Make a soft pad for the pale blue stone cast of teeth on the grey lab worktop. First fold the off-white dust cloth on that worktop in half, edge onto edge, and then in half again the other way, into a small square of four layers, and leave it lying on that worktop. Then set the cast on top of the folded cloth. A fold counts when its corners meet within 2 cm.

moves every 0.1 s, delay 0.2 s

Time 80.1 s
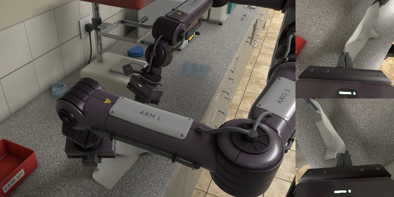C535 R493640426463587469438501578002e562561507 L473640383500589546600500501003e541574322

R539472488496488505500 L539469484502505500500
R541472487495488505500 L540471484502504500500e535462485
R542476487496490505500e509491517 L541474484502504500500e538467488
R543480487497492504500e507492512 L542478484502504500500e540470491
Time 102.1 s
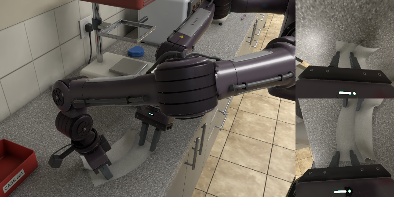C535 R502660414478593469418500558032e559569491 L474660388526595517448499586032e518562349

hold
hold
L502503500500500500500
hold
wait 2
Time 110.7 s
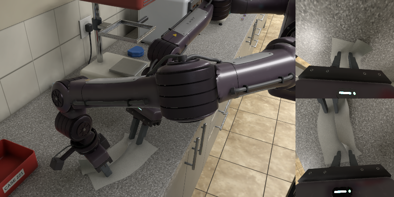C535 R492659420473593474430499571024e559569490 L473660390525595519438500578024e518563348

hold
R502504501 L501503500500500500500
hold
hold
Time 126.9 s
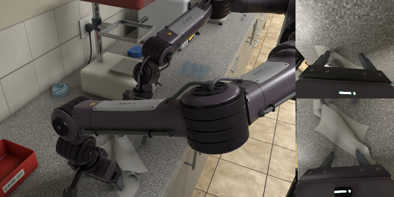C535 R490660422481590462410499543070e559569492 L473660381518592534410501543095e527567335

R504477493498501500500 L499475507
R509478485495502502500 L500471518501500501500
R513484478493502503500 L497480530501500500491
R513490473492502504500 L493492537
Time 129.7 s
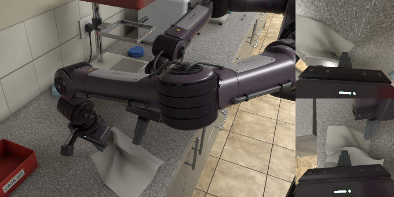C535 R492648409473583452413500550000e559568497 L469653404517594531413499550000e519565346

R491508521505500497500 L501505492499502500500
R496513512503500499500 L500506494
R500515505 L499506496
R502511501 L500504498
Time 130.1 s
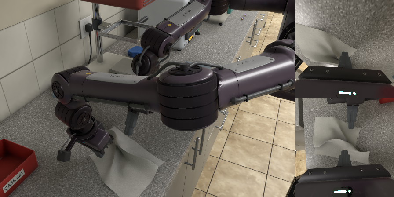C535 R487652419477588459413500550000e559567494 L468656400518594529415500552000e519565346

hold
hold
hold
hold
R502503501 L502502501
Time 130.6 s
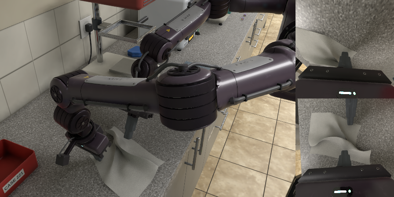C535 R487655419476588459413500550000e559568493 L468657399518594529415500552000e519566347

R502508501500499500500 L503504501
R502509500 L503505501
R502508500 L503504501
R502504501 L503502501
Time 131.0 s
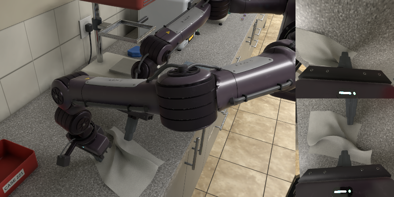C535 R487658419477588459413500549000e559570492 L468659399518594529415500552000e519566347

hold
R502499501 L502499501500500501500
hold
hold
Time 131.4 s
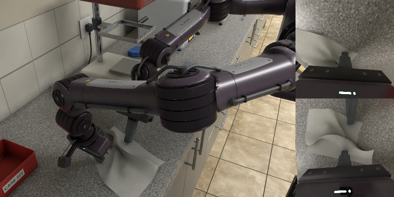C535 R487659419477588459413500549000e559571492 L468660400518594529415500552000e519567347

hold
R502501500 L502501500
R502504500 L502503500
R502505501 L502504500
R502506501 L501505500
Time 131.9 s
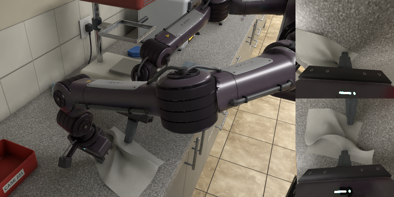C535 R487660419477588459413500549000e559571492 L468660400517594529415499552000e519567347

hold
R502506501501500499500
L501504500
hold
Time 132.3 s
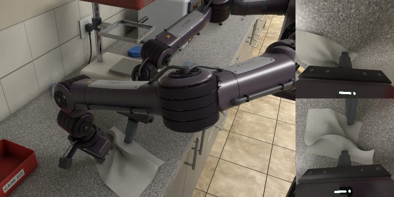C535 R487660419476588459413499549000e559572491 L468660400517594530415499552000e519567347

hold
L499504497499499500500
R503505503501499499500 L495504491499497500500
R504505504501498499500 L492504486499495500500
R504505505500498499500 L492504484500494500500
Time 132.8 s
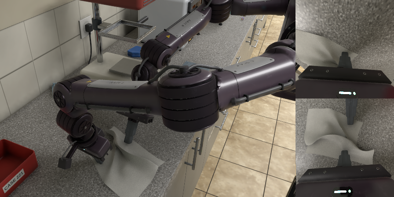C535 R487660419477588459413500548000e559572491 L467660398517594530414499551000e519567347

R504505505500498499500 L492504483500494500500
R504505505501498499500 L492504483499494500500
R504506505501498499500 L491504484499494499500
R504506505501498499500 L491504484499494499500
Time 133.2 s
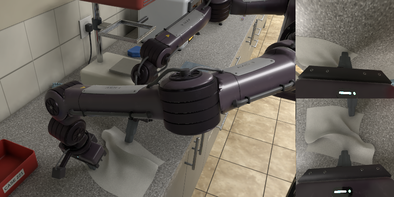C535 R487660420478588457411500546000e559571493 L463660392514594532410499543000e519568346

R504506505 L492504484499494500500
R504506505502499499500 L492505485499494500500
R504506505 L494505488499496500500
R503506504501499499500 L498505493
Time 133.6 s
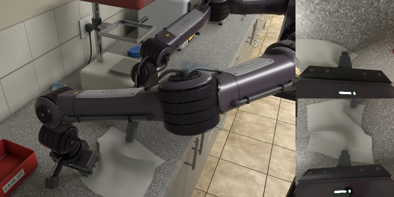C535 R488660421479588457410500544000e559571493 L458660386512594533406499535000e519568347

hold
hold
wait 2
R505494502 L507493496
R509484498 L514482492498499500500
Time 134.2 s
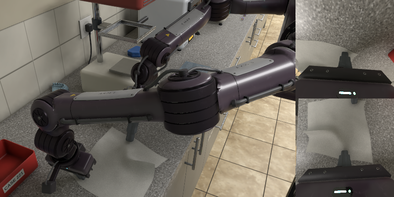C535 R488660421479588457410500543000e559571493 L457660385511594533406499534000e519568347

R519482486502501499500 L527482486497499501500
R533488477503502499500 L542490479496500502500
R538494472504502499500 L548496475495500502500
R536498472504502498500 L547498476495500501500
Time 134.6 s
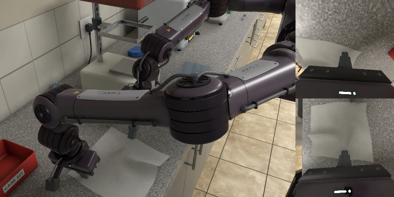C535 R493655417481589459410501544000e559566495 L465656380510595529406500533000e529566333

R529501476503502498500 L541500480496500500500
R521504483502501499500 L533502484497500500500
R513507488501500499500 L524506489498500500500
R508509492 L515508494
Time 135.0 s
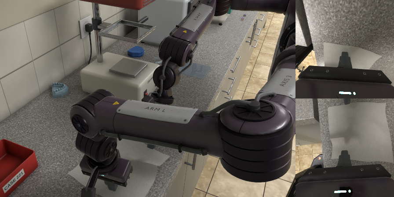C535 R507654405481592464411500546000e559566490 L484655369508597523406500533000e543566320

R505506496 L508506498
R502502499
hold
hold
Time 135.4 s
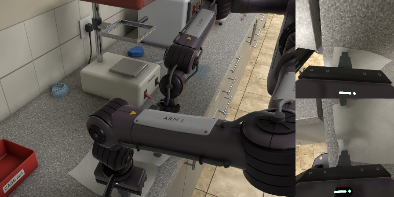C535 R510657402482592465411500547000e558568488 L489658367508597522406500533000e546566319

R501502500499500501500 L501503502500501500500
R501505499 L501506504
R501505499 L501504503500501501500
hold
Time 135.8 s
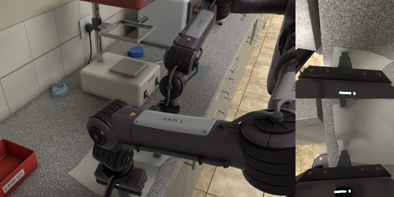C535 R510659402481591464411500546000e558569488 L489659368509597522406501534000e545567319

hold
hold
R502500501 L501500501
R501502501 L501502501
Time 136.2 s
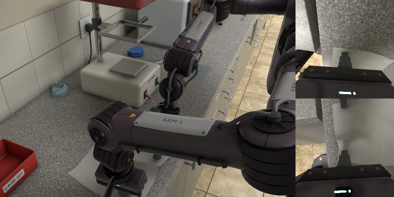C535 R510659402481592464411500546000e558569487 L489660368508597522406500534000e545567319

R501504501 L501504501
R502505501 L501504500
R502506501 L502504500
R502506501500500500500
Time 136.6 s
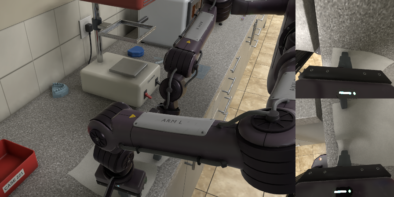C535 R510660402481591464411500547000e559570487 L489660368507597522406499534000e545567319

L502504500500500499500
hold
hold
R503506503501499499500
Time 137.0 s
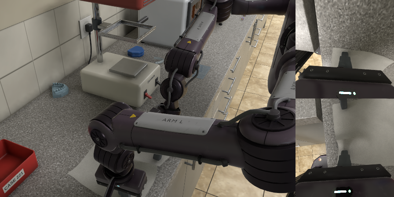C535 R510660402480591463412500547000e559570488 L489660368508597522406500534000e544567319

R505505507501498499500
R507505511501498499500
R507505512501498499500
R507505512501498499500 L501504499
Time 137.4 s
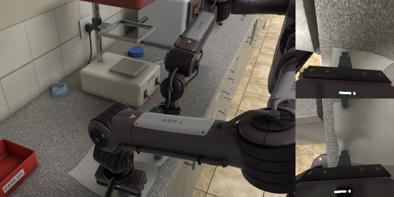C535 R511660403481591463411500545000e559569490 L489660368508597523406500534000e544567319

R507505512501498500500
R506505510501498500500
hold
hold
